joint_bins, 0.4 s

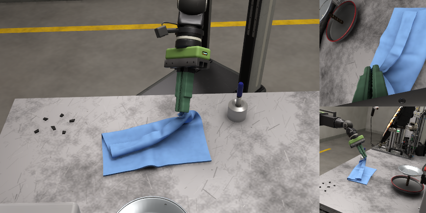R joints -39 115 -4 -46 45, 688 506 107, 57 40 -71, 8 -89 -45, 4. Torso joints 640. Camera 1201 975 756, -50 -54 -68, -71 71 -4

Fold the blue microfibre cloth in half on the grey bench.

126 143 127 121 76 0 128
